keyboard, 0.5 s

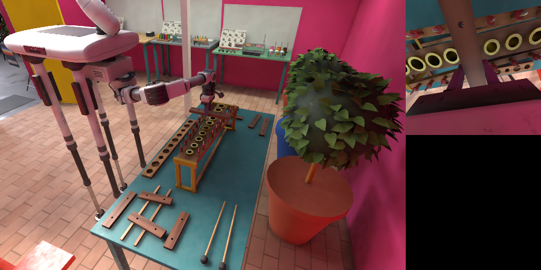R 37 637 1137, 0 100 -1, -36 -1 -93, 41. Base. Camera 933, 1 58 82, 100 -1 0

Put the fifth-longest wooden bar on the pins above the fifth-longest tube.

> d2 f6 w1 x14
